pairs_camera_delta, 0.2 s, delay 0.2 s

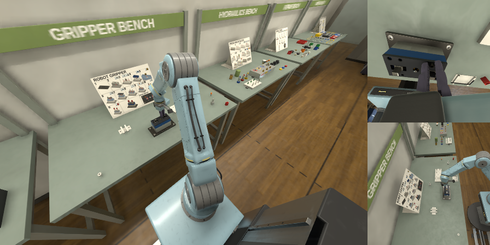R -148 -54 829, 0 69 73, 50 -63 60, 12. Base. Camera 664, 0 -68 -73

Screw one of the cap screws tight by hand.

position x=+3 y=+0 z=+0 rotation rx=+0.3 ry=-22.3 rz=-23.8 grip=-1
